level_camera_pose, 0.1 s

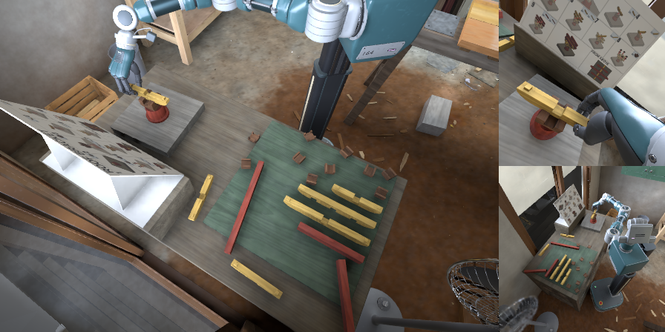R -405 708 688, 6 100 -4, -45 -1 -89, 15, tips 15 32 124, 24 62 125, 6 62 125, -10 43 56, -22 41 51. Base. Camera 1707, 0 88 47, 100 0 0
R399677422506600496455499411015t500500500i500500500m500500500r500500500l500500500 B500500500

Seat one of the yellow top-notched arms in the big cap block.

R399679422506600496455499411000t501514496i499492498m499493497l501499501
